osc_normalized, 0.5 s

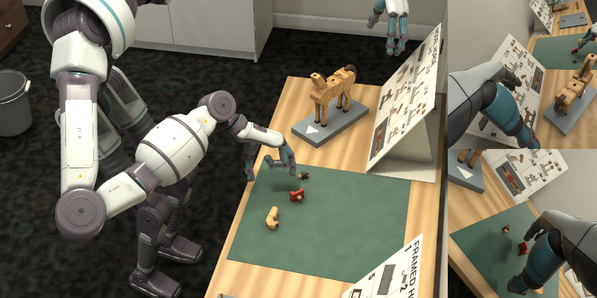R 550 -156 70, 21 -22 -95, 90 42 10, 64, tips 22 0 153, 22 115 154, 9 54 93. L 715 336 249, -20 -10 -97, -66 75 6, 119, tips 21 14 152, 30 -130 154, 6 -130 154. Camera 1038 -1330 1290, -35 66 -66, 91 41 -7

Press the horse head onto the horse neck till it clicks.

[0.203, -0.459, -0.044, 0.471, 0.235, -0.480, -0.09, 0.000, 0.000, 0.000, 0.000, 0.000, 0.000, 0.000, 0.000, 0.000, 0.000, 0.000, 0.000, 0.000, 0.000, 0.000, -1.00, 0.000, 0.000, 0.000, 0.000, 0.000, 0.000, 0.000, 0.000, 0.000]
